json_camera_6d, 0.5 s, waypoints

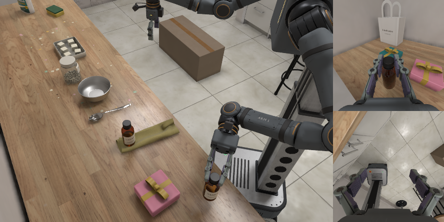R -64 -389 1382, -1 68 74, 22 -72 66, 106. L 140 191 796, -34 79 -50, -94 -26 23, 28. Camera 1768, 1 -68 -73
{"right": {"position": [-0.064, -0.389, 1.382], "rotation": [-0.976, -0.166, 0.139, 0.216, -0.716, 0.663], "gripper": 0.106}, "left": {"position": [0.140, 0.191, 0.796], "rotation": [-0.050, -0.548, -0.835, -0.938, -0.262, 0.229], "gripper": 0.028}}

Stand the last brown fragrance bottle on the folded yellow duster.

{"right": {"position": [-0.064, -0.389, 1.382], "rotation": [-0.976, -0.167, 0.139, 0.217, -0.716, 0.664], "gripper": 0.106}, "left": {"position": [0.140, 0.186, 0.790], "rotation": [-0.049, -0.551, -0.833, -0.941, -0.255, 0.224], "gripper": 0.017}}
